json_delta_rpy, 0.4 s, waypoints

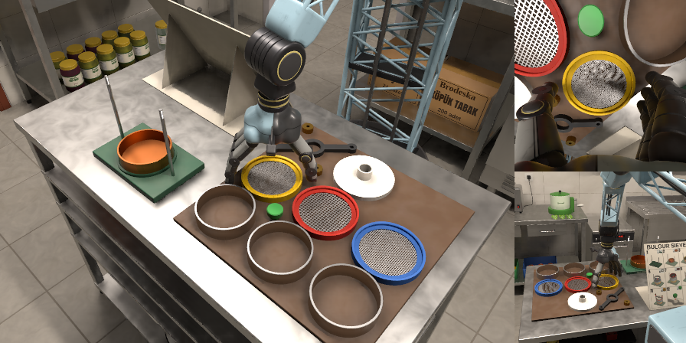R 806 29 43, 0 -1 -100, 45 -89 1, 152, tips 0 -89 176, 30 86 178, 0 86 178, -30 86 178. Base. Camera 1411 393 718, -60 -40 -69, -55 84 -1

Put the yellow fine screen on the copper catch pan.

{"arm": {"position": {"x": -0.8, "y": -0.4, "z": -10.2}, "thumb": {"thumb_x": 0.0, "thumb_y": 0.1, "thumb_z": 0.1}, "index": {"index_x": 0.0, "index_y": -0.1, "index_z": 0.1}, "middle": {"middle_x": 0.0, "middle_y": 0.1, "middle_z": -0.1}, "ring": {"ring_x": 0.0, "ring_y": -0.1, "ring_z": 0.1}}}
